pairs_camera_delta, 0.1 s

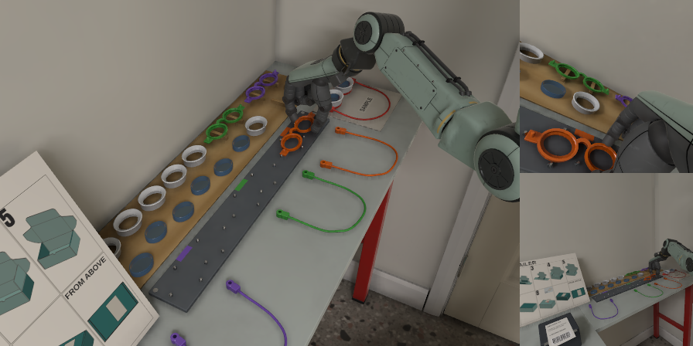R 96 -113 1110, -3 77 63, -75 -44 49, 22, tips 19 28 149, 20 84 150, 8 54 76, -14 52 68. Base. Camera 1428, 0 -75 -66

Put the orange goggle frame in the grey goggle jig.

position x=+0 y=+0 z=+2 rotation rx=-0.1 ry=+0.0 rz=+0.0 grip=-15 thumb thumb_x=+0 thumb_y=+9 thumb_z=-2 index index_x=+1 index_y=-10 index_z=-2 middle middle_x=+0 middle_y=+0 middle_z=+0 ring ring_x=+0 ring_y=+0 ring_z=+0 | base forward=+0 left=+0 turn_left=+0.0
